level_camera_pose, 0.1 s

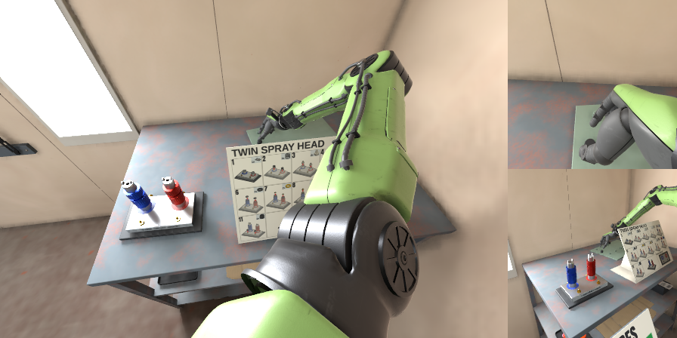R 29 551 654, -53 85 -2, 6 6 100, 20, tips 15 22 124, 15 71 126, 7 44 74, -10 40 66. Base. Head -52 50. Camera 1452, 0 77 64, 100 0 0
R507638413447585498506506600020t500500500i500500500m500500500r500500500 B500500500 E500500

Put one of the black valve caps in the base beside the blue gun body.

R507638413452588497500503600020i500499500m500499500
